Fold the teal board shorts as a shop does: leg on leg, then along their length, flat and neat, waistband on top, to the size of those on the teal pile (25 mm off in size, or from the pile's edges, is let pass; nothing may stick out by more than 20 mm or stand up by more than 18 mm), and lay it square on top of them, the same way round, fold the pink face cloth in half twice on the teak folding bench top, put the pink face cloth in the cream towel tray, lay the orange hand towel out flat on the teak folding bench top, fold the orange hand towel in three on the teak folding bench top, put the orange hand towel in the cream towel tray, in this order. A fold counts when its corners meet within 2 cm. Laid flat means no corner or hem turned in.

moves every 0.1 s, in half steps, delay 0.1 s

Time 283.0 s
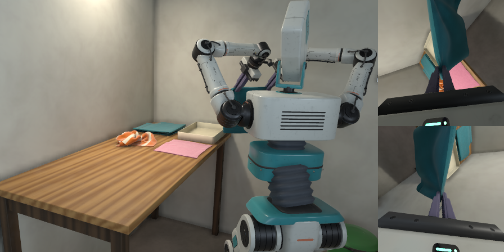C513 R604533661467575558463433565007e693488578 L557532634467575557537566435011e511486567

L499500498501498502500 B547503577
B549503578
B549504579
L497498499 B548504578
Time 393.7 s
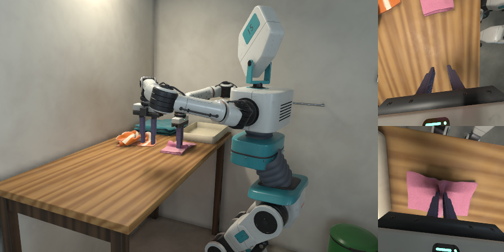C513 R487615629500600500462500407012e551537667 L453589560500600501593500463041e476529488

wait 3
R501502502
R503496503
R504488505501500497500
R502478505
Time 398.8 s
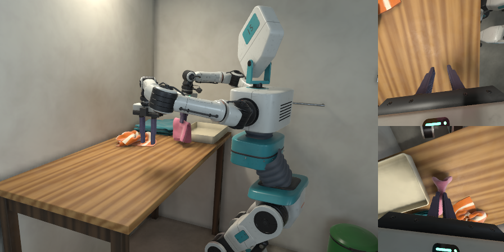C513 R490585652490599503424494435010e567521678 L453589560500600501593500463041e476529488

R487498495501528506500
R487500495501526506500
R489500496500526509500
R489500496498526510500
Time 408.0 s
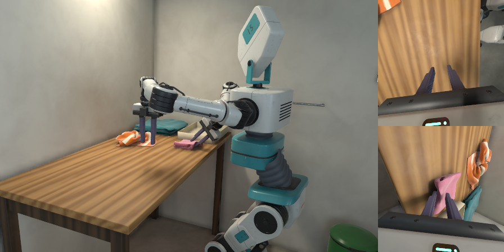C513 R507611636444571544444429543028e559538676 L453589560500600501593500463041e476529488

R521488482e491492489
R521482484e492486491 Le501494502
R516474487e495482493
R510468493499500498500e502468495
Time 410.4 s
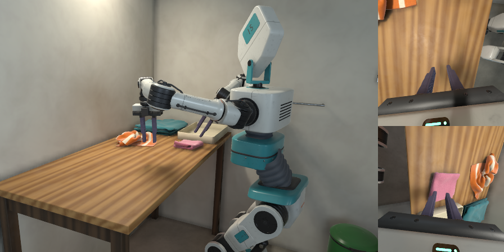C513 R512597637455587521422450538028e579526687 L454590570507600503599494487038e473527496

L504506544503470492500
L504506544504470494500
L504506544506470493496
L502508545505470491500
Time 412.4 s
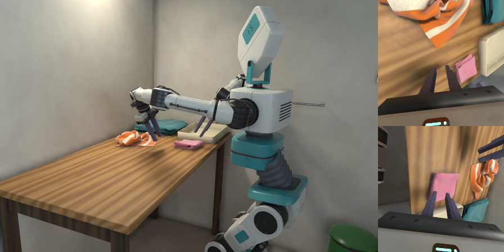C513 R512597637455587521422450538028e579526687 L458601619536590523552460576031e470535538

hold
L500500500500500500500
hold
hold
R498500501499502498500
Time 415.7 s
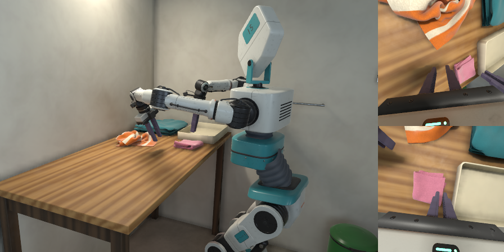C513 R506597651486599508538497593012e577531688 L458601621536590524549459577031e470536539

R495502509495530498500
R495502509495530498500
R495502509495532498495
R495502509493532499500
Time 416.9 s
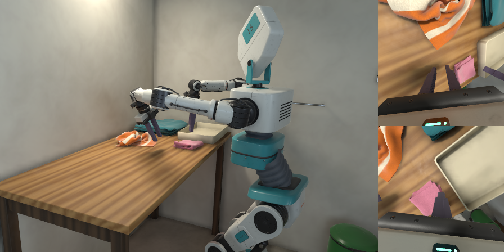C513 R503598656496600502591503542000e574533686 L458601621536590524549459577031e470536539

R496504506499532498500
R498504505499532498500
R498504505499532498500
R498506505499532498500
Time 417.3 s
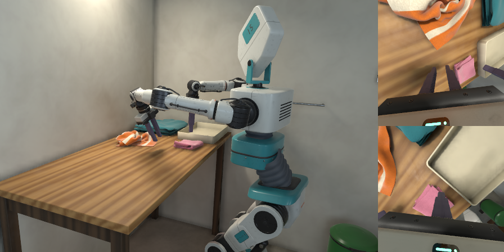C513 R502599657497600501598502518000e573533686 L458601621536590524549459577031e470536539

R497506503498532501500e499494498
R499506503498532501500
R500506504499532498500
R499508503499532498500
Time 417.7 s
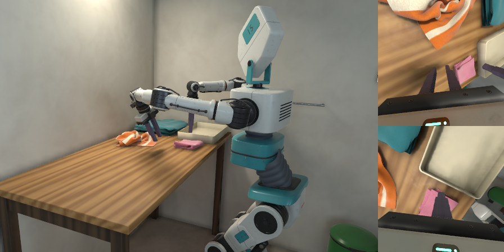C513 R502600658498600501599502489000e573532686 L458601621536590524549459577031e470536538

R499508503499530498500
R499506503497524499500
R499504503497520499500
R501502502500514500500
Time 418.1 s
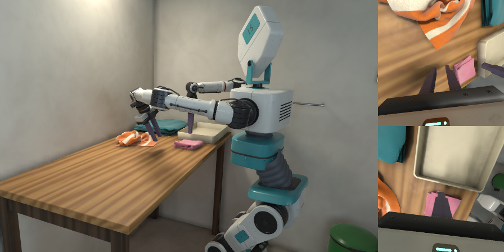C513 R502602659500600500595500468000e572533685 L458601621536590525549459577031e470536538

R500502500500508500500
R500500500500504500500
hold
R500500500
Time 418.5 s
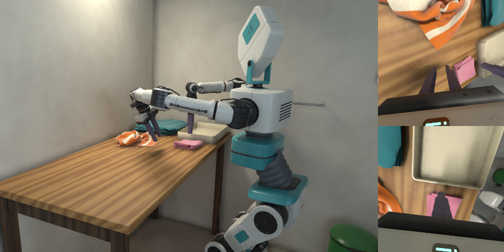C513 R502602659500600500593500463000e572533685 L458601621536590524549459577031e470536538

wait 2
L501500502503502501500
R500502500 L502500504503504503496
L503500507506508504500
R500502500 L505498511511512506492
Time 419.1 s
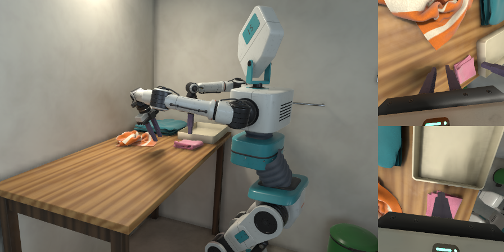C513 R502602659500600500593500463000e572533685 L458601621535590525552459575031e470536538

R500502500 L508500514515516509500
R500504500 L510500518517518510495
R500504500 L511500521517520510500
R500504500 L511498521518520512496
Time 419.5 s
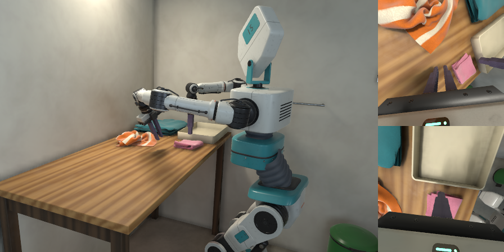C513 R502603659500600500593500463000e572533685 L460601624533589531562455564018e469536536

R500504500 L513498520518520512500
R500504500 L514500522520522511496
R498506501 L515500524520522511500
R498506501 L516498521517520510500
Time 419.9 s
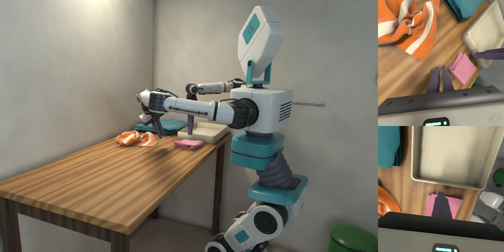C513 R502604659500600500593500463000e572534685 L463601630531587539577453544009e468538533

R500504500502500499500 L516498521517520510500
R500504500 L517498523520522511491
R500504500 L517498523520520511500e499506492
R500506500 L519500524518520512500
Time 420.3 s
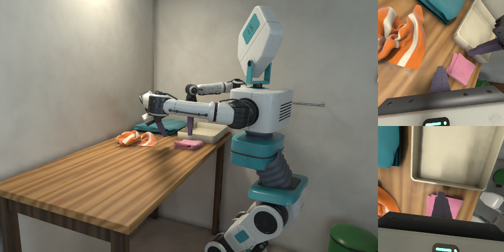C513 R502605659500600500593500463000e572534685 L467600635531583546586455524000e468540532

R500506500 L520500526517520514500
R500504500 L520500526516520517500
R500504500 L522500525516518517500
R500504500 L525502526516518517500
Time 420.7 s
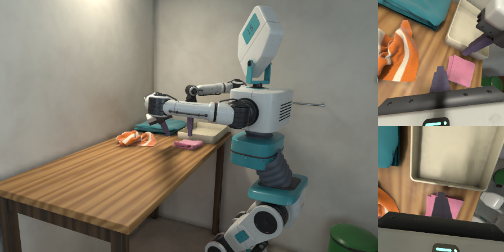C513 R501606659500600500593500463000e572534685 L471600641529580552593464504000e468542532

R500506500 L525504528516520517500
R500506500 L526506530517520514500
R500506500 L525508528517518514500
R500506500 L525506526516518517500
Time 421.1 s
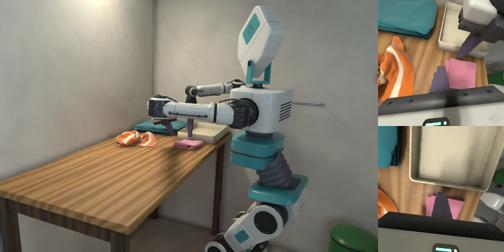C513 R501607659500600500593500463000e572535685 L477601647527577558596476486000e468544533

R500506500 L524506525517518519500
R500508500 L521510523516518517500
R500512500 L518516521513516514500
R500514500 L514522518511514510500
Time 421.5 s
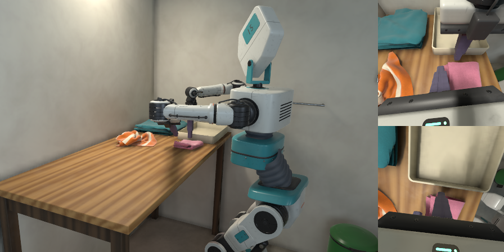C513 R501609659500600501593500463000e572536685 L482603652526573563595491471000e468547535

R500516500 L512530512508510508500
R500516500 L507530510505508507500
R500514500 L505524507
R500508500 L503516503503502503500
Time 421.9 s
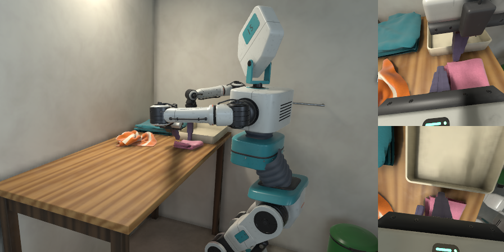C513 R501612659500600500593500463000e571537685 L484609655527571565593498464000e469552537

R500504500
hold
hold
hold
L500502500
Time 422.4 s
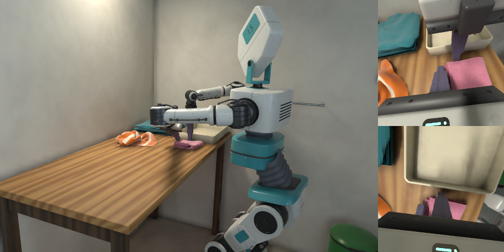C513 R502614659500600501593500463000e571538685 L485611655526571566593500463000e469553536

R498502501 L500504500
R498504501500502500500 L500506500
R500508500 L501508502
R500508500498500501500 L501510502
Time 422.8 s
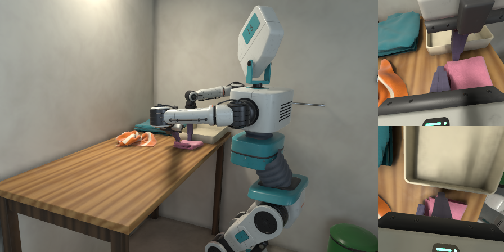C513 R501614659500600501593500462000e571538685 L485612655526571566593500463000e469553537

R500508500 L501510502497502499500
R500506500 L500508500
R500504500 L500504500500500500500
hold
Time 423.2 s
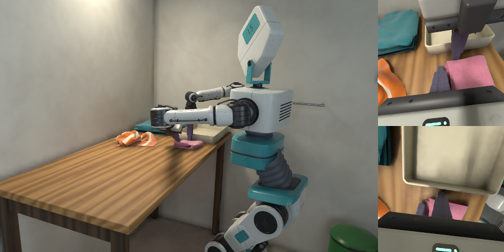C513 R501616660500600500593500462000e571539686 L485614656527571565593499462000e469554538

hold
R500502500 L500502500
hold
R500502500 L501502502
R500504500
L501502502
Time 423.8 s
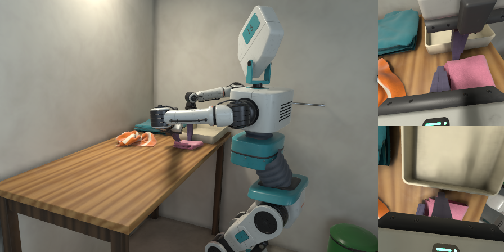C513 R501616659500600500593500462000e571539686 L485614656527571565593500462000e469555538

hold
R498502501 L501502502
R496504500 L501504502
R494504501
R492502501
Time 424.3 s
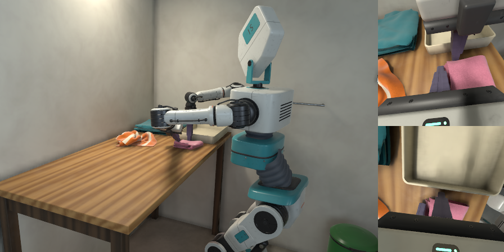C513 R501616659500600500593500462000e571540685 L485614656527571565593500462000e470555538

R490504502
R492504501 L501504502
R492504501
R492504501
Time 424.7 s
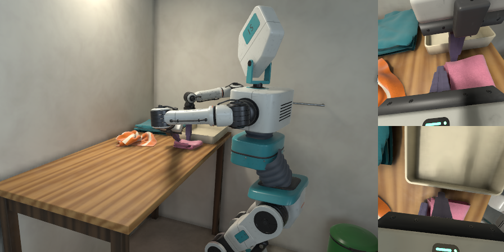C513 R499616660500600500593500462000e570540685 L485614656527571565593500462000e470555538

R492504501
R492504501
R490504502
R490504502
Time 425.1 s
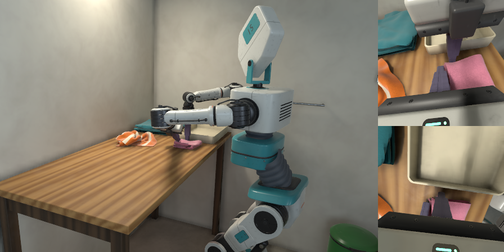C513 R498616660500600500593500463000e568540684 L485614656527571565593500462000e470555538

R493502503
R493504503 L499504503
R492504501
R490504502
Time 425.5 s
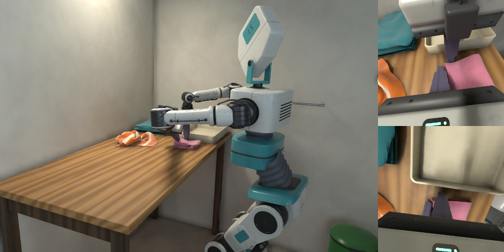C513 R496616660500600499593500462000e567540683 L485614656527571565593500462000e470555538

R490504502 L500504500
R492504501
R492504501
R492504501 L501506502
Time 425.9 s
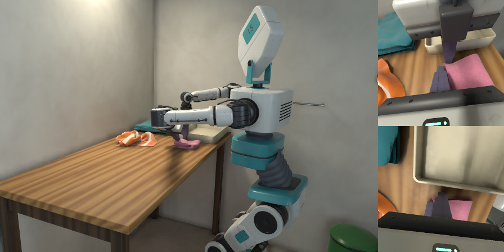C513 R494616660500600500593500463000e566540682 L485614656527571565593500462000e470555538

R492506501
hold
hold
hold
R499500503
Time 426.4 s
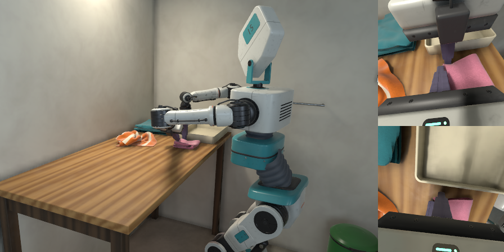C513 R493616660500600500593500462000e565541681 L485614657527571565593500462000e470555538

R500496504
R499488507
R501478508
R505466507
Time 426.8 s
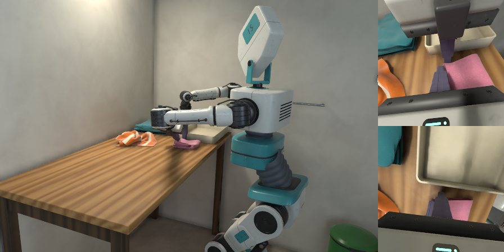C513 R493614661500600500593500462000e565540681 L485614657527571565593500462000e470555538

R508460503
R512462502
R514466498
R517474495
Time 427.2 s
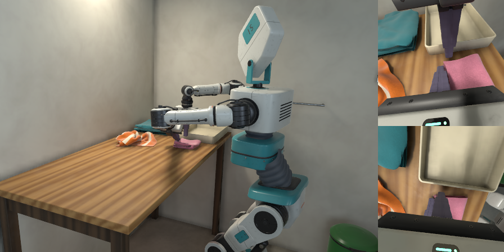C513 R496606661500600500593500462000e568536683 L485614657527571565593500462000e470555538

R522482490
R529488485
R532490479
R530492478
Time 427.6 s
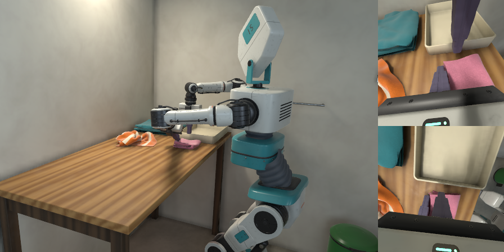C513 R500602659499600500593500462000e571533685 L485614657527571565593500462000e470555538

R526496480
R520498487
R512500493
R505502496
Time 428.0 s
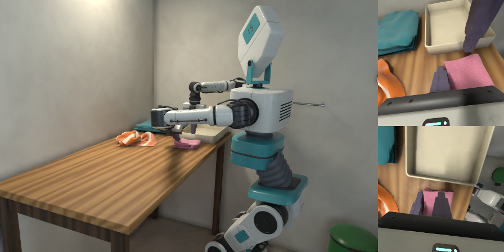C513 R506601655499600500593501462000e575532687 L485614657527571565593500462000e470555538

hold
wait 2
R504500498
R507502497
R512504493
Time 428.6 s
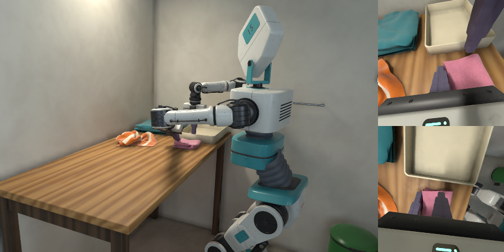C513 R507601654500600500593500462000e575532687 L485614657527571565593500462000e470555538

R516508491
R519514488502500499500
R520518487
R520520487499500498500
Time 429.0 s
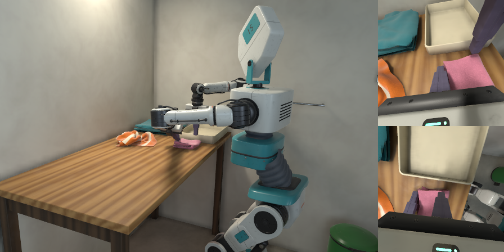C513 R510603652500600500593500462000e577533688 L485614657527571565593500462000e470555538

R517524488
R511528491
R508530494
R507528497
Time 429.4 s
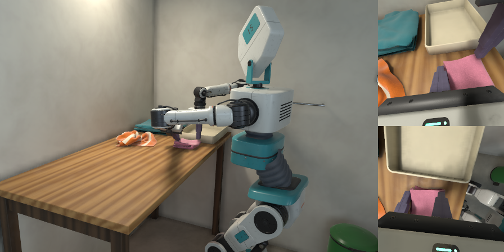C513 R514608649500600500593500462000e578535689 L485614657527571565593500462000e470555538

R504522498
R502514499
R502510499
hold
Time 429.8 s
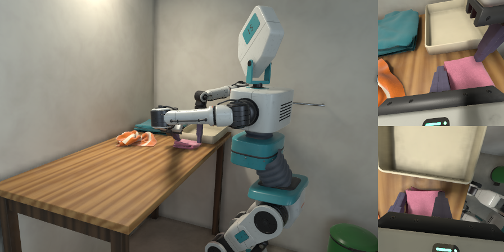C513 R515613649501600500593500462000e578537689 L485614657527571565593500462000e470555538

hold
hold
R500504500
R498508501
R500510500
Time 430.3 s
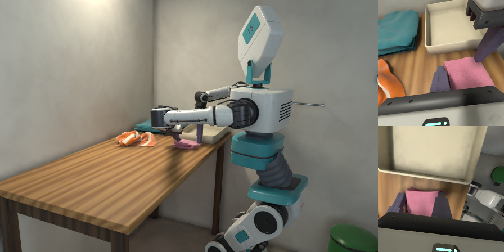C513 R515614649500600500593500462000e578538689 L485614657527571565593500462000e470555538

R500510500
R500510500
hold
R500510500
hold
R501512502
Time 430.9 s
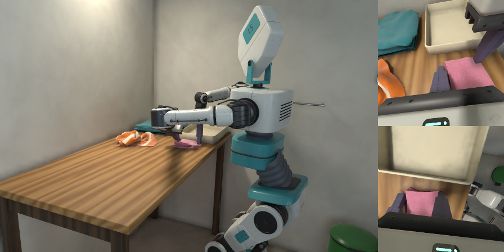C513 R515615649500600500593500462000e578538689 L485614657527571565593500462000e470555538

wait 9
R500506500
R500500500
R501490502
R499478503
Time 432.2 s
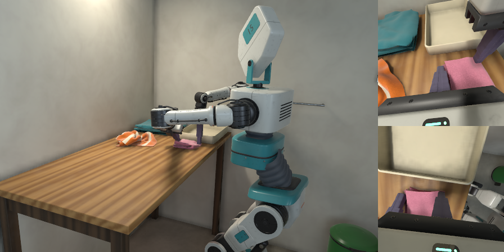C513 R515614649500600500593500462000e578538689 L485614657527571565593500462000e470555538

R497472503
R493470505
R485472511
R476476519
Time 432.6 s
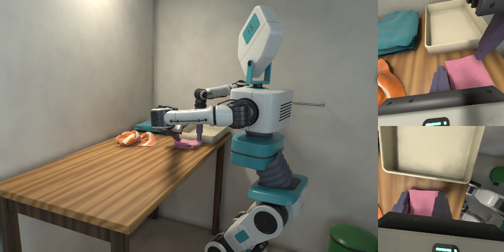C513 R515609650500600500593500462000e578536689 L485614657527571565593500462000e470555538

R474484520
R475490517
R480494515
R485498511
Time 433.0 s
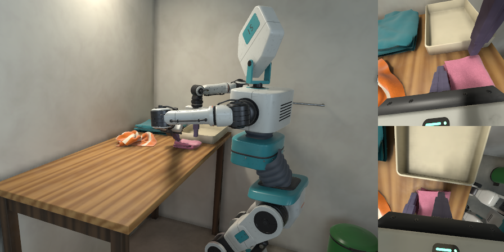C513 R509605654501600500593499462000e576535688 L485614657527571565593500462000e470555538

hold
hold
hold
R495500504
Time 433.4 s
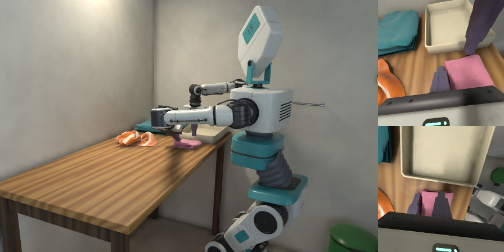C513 R508604655501600500593499462000e575535687 L485614657527571565593500462000e470555538

R491500508
R484502513
R479506516
R473510518500498500500
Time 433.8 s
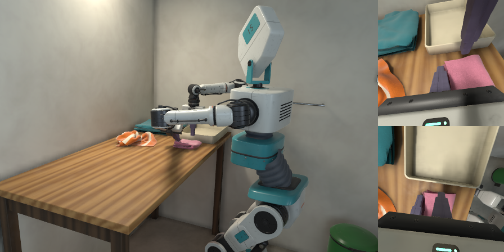C513 R505605657501600500593499462000e574535687 L485614657527571565593500462000e470555538

R471512519
R473514518501500502500
R477518512
R482528508
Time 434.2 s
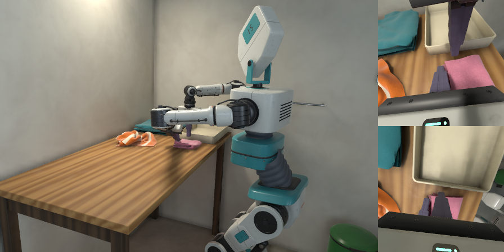C513 R499607661500600500593500463000e570536685 L485614657527571565593500462000e470555538

R485534505
R490530502
R498524501
R500518500
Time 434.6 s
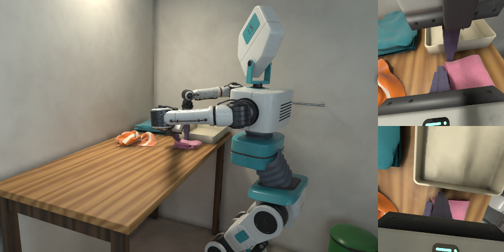C513 R496613662500600500593500463000e568540683 L485614657527571565593500462000e470555538

R500512500
hold
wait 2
R498502501
hold
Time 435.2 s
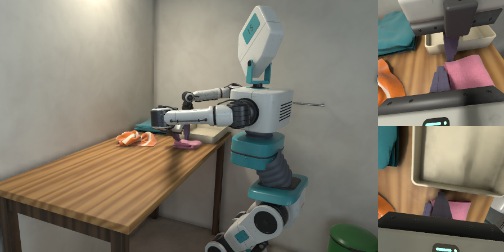C513 R497616662500600500593500463000e568541683 L485614657527571565593500462000e470555538

R500504500
R500504500
R498506501
R496506500
R496506500
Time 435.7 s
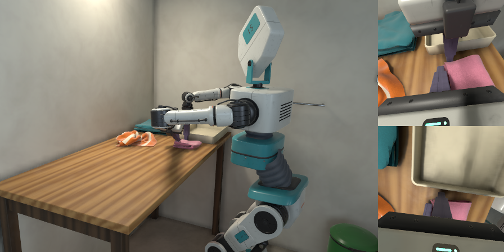C513 R496616662500600500593500463000e568541683 L485614657527571565593500462000e470555538

R496506500 L501506502
R493506499
R491506500 L501504502
R493506499 L502504504
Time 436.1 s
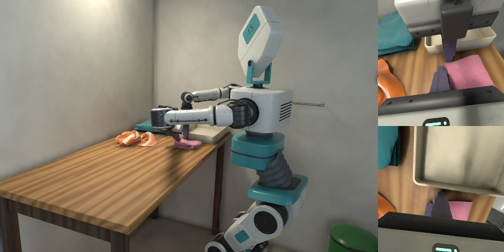C513 R495616661500600500593500463000e567541683 L485614657527571565593500462000e470555539

R493506499
R493504499
R493504499 L501504502
R493506499
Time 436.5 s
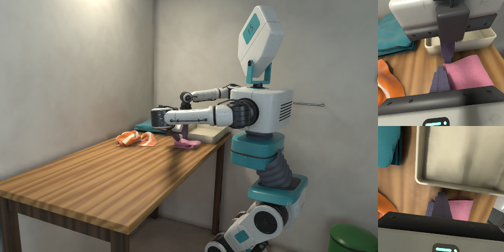C513 R494616661500600500593500463000e566542682 L485614657527571565593500462000e470555539

R493506499 L502504504
R494504501
L501504502
R497506499
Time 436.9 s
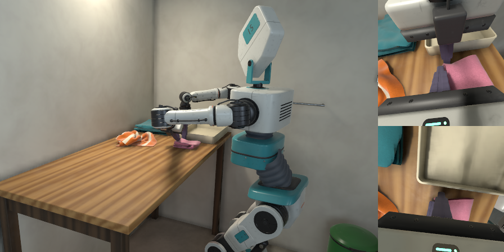C513 R493616661500600500593500463000e565542681 L485614657527571565593500462000e470555539

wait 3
R498500501 L501502502
R499496503
R500488504 L501500502
R500478504 L499498503
